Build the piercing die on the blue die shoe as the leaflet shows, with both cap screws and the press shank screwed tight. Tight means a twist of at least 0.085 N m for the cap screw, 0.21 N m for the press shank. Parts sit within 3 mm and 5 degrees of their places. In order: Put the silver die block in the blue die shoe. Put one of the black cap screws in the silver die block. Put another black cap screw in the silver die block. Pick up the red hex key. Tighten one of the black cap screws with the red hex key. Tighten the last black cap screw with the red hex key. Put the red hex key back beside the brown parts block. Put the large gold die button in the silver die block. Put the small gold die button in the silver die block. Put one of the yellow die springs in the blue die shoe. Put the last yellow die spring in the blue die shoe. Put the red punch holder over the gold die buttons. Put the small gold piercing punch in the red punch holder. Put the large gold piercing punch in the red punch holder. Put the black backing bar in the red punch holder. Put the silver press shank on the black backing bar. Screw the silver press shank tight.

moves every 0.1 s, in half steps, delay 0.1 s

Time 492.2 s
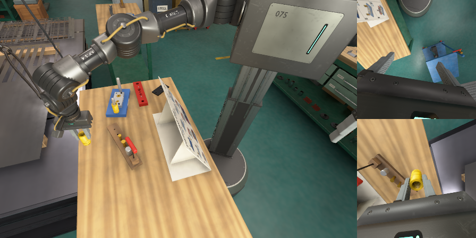C549 R415656355500600500402500482030e462568390 L607581306500600500596500473110e666508321

R495500507 B500500451
L493498505 B500500439
B500500431
R499500504 L495498505 B500500426
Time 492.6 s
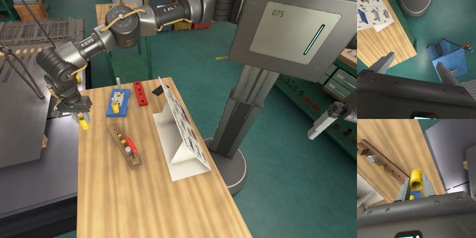C549 R406656379500600500400500494030e457568409 L591581307500600501592500461110e651508315

B500500425
R504496501 B500500427
B500500436
R502496500 B500500446
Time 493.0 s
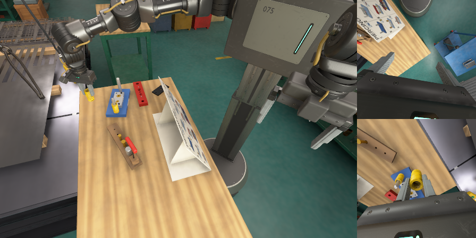C549 R398656424500600500401500515030e454568442 L563581315500600500582500443110e624508309

B500500460
R501496494 L506500497 B500500476
hold
R503496491 L507500493
